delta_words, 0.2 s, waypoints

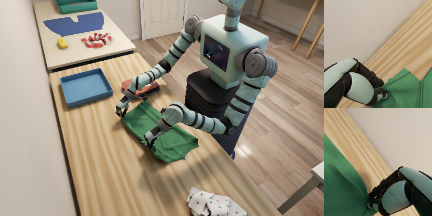R -216 819 785, -17 97 -16, -71 -23 -67, 0, tips 13 27 104, 18 40 105, 4 39 105. L -47 763 546, -13 99 -8, 83 16 53, 0, tips 12 -31 104, 18 -41 105, 4 -37 104. Base. Camera 851, 1 69 72, 100 -1 0

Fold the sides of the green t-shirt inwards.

R right 6 up 3 away 5 tipnear 2 tipleft 2t507542475i495473481m502485490 L right 17 up 10 away 15 tipnear 1 ccw 4 tipleft 1t507460474i496528482m501512492 B500500500
